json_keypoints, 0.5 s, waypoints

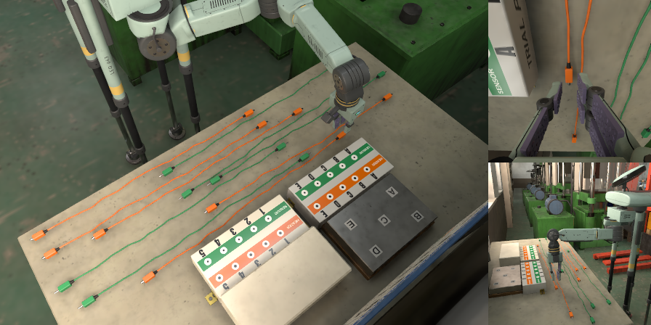R 739 322 73, 0 21 -98, -100 -2 0, 21. Base. Camera 1114 -344 1009, -41 32 -86, 60 80 1
{"arm": {"points": [738.9, 296.6, 190.2, 759.3, 322.2, 72.9, 717.9, 321.4, 72.8]}, "base": [0.0, 0.0, 0.000]}

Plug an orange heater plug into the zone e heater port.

{"arm": {"points": [742.7, 299.7, 137.8, 762.5, 325.7, 20.5, 721.2, 324.0, 20.4]}}
